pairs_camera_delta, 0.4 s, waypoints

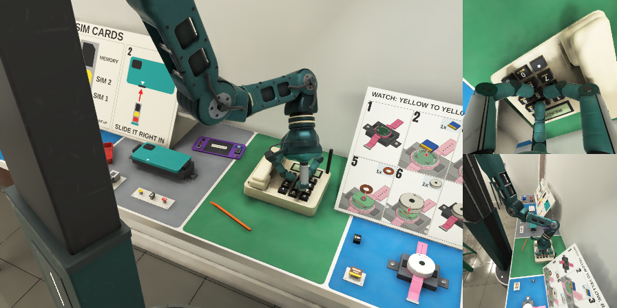R 164 70 1051, 2 80 60, -6 -60 80, 21, tips 0 -20 136, 13 8 136, -18 11 136. Base. Camera 734, 0 -79 -61

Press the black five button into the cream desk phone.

position x=+0 y=-5 z=-5 grip=+2 thumb thumb_x=+0 thumb_y=+0 thumb_z=+0 index index_x=+4 index_y=+2 index_z=+0 middle middle_x=+1 middle_y=-1 middle_z=+0 | base forward=+0 left=+0 turn_left=+0.0
